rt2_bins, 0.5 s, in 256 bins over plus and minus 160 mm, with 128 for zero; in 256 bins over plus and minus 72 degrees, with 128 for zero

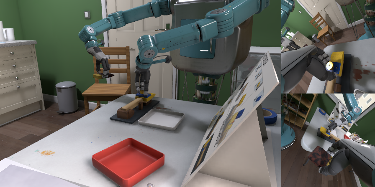R 504 -313 852, 0 0 -100, 17 98 0, 51, tips 15 13 125, 21 78 126, 4 78 125. L 495 -46 815, 0 1 -100, 49 87 1, 45, tips 15 -17 125, 21 -77 125, 4 -77 125. Base. Camera 1188 586 1098, -70 -65 -30, -68 73 -2

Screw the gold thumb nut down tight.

0 128 128 128 128 128 128 160 128 128 128 128 128 128 128 128 128 127 128 128 128 128 190 136 128 128 128 128 128 128 128 128 128 128 128 128
